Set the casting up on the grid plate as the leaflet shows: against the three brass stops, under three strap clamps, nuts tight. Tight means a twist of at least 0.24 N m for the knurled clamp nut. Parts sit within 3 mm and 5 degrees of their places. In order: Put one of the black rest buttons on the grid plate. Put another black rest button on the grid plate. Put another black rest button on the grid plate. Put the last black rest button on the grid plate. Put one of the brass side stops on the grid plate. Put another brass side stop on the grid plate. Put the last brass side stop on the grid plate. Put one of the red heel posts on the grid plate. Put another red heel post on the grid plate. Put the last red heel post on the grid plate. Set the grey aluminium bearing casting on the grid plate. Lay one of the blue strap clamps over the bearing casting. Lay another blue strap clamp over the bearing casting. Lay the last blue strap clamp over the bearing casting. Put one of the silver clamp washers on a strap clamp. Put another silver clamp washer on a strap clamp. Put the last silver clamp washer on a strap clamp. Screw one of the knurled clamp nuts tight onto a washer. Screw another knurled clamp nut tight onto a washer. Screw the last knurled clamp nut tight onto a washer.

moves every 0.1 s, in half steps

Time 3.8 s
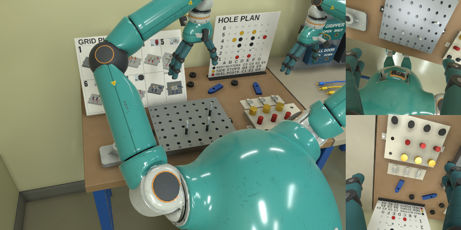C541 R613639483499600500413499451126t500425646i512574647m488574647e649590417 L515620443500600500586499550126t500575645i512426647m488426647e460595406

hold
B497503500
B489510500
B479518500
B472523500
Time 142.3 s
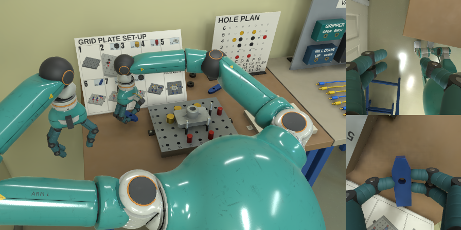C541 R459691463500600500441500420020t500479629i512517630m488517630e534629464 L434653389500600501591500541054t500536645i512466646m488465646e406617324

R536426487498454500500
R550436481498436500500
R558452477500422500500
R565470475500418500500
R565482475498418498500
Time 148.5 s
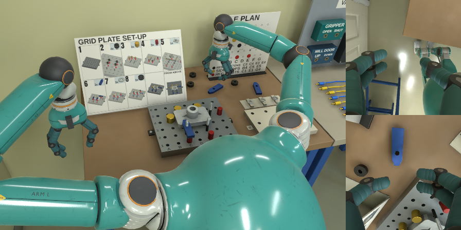C541 R546678520499600499575500434038t500472629i512527631m488527631e606630476 L434653389500600501591500541054t500536645i512466646m488465646e406617324

R527560561502522498500
R517568538502514498500
R508558518502508500500
R502540506
R500520500
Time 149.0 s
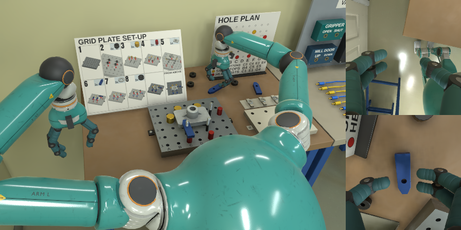C541 R549692527500600500568500427038t500472629i512527631m488527631e605636477 L434653389500600501591500541054t500536645i512466646m488465646e406617324

R498506500
hold
hold
R502520500
R502538500500498500500
R502538500
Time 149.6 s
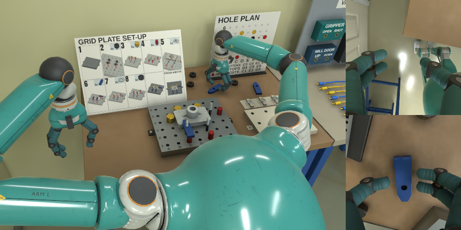C541 R549698527500600500569500428038t500472629i512527631m488527631e605638477 L434653389500600501591500541054t500536645i512466646m488465646e406617324

R500528500
R500516500
hold
hold
Rt500506500i500495500m500495500
hold
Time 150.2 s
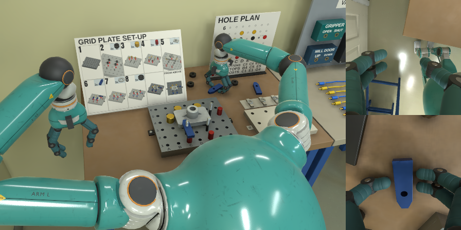C541 R549700527500600500569500428034t500474629i512525630m488525630e605640477 L434653389500600501591500541054t500536645i512466646m488465646e406617324

hold
Ri500495500m500495500
Rt500502500i500495500m500495500
Ri500495500
Rt500503500i500501500m500495500
Rt500500499i500499499m500499499
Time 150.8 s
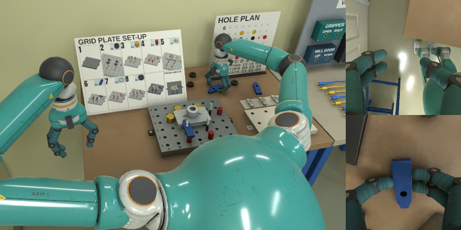C541 R549700527500600500569500428023t500478629i512519631m488519631e605640477 L434653389500600501591500541054t500536645i512466646m488465646e406617324

Rt500505498i500495498m500496498
Rt500509495i500491496m500493496
Rt500510495m500492496
Rt500511495i500491496m500490496
R500498500
R500496500i500491497
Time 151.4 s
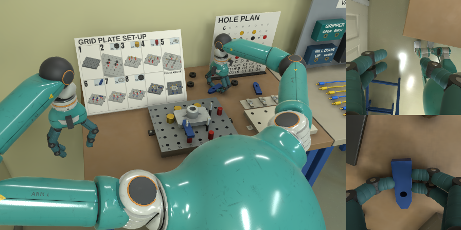C541 R549701527500600500569500428021t500480629i512518630m488517630e605640477 L434653389500600501591500541054t500536645i512466646m488465646e406617324

R500492500
R500486500
R500480500
R498474500
R500478500
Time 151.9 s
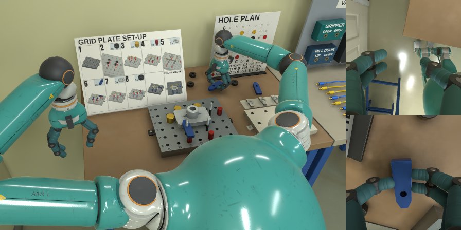C541 R549696527500600500569500428020t500480629i512517630m488517630e605638477 L434653389500600501591500541054t500536645i512466646m488465646e406617324

R500488500
R500496500
hold
hold
R500482498
R500460494500502500500
